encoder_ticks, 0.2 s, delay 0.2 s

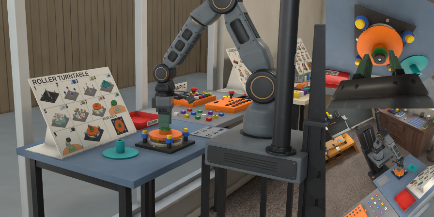R joints -10 21 125 0 35 166, 419 64 88, -1 0 -100, -42 91 0, 44. Torso joints 490. Base. Camera -470 1409 496, 54 -81 -22, -83 -56 0
1932,2286,3465,2046,2446,3933,44,490,0,0,2048

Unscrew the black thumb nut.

1931,2290,3466,2043,2441,3936,0,490,0,0,2048
